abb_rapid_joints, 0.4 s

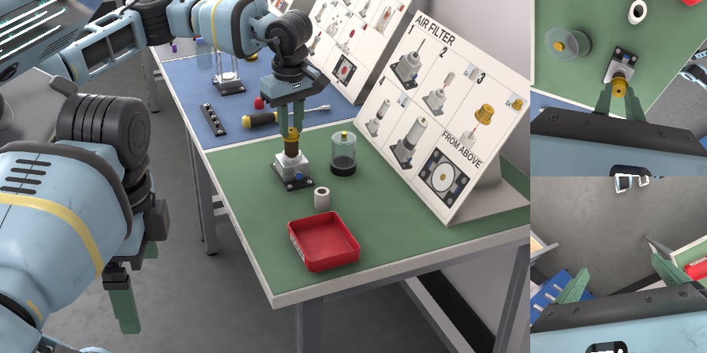R joints 152 51 -86 123 -60 101 -104, 379 -206 264, 0 0 -100, 0 100 0, 110. L joints 135 56 -99 88 -84 92 -28, 563 382 120, -1 1 -100, -86 -51 0, 23. Torso joints 309. Base. Camera 558 -724 774, -4 82 -57, 100 1 -5
T_ROB_R: MoveAbsJ [152.4,50.7,-86.3,123.4,-59.8,101.0,-103.7], vmax, fine, tool0;
T_ROB_R: g_MoveTo 110.0;
T_ROB_L: MoveAbsJ [134.8,56.3,-98.9,87.7,-84.1,91.5,-28.2], vmax, fine, tool0;
T_ROB_L: g_MoveTo 23.0;
Set_torso [309.4];
Set_base [0.0,0.0,0.0];

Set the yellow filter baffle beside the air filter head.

T_ROB_R: MoveAbsJ [152.1,50.8,-86.5,123.5,-60.1,100.8,-103.8], vmax, fine, tool0;
T_ROB_L: MoveAbsJ [134.4,56.3,-98.9,87.8,-84.2,91.1,24.0], vmax, fine, tool0;
T_ROB_L: g_MoveTo 0.0;
Set_torso [311.5];
Set_base [0.1,0.0,0.0];
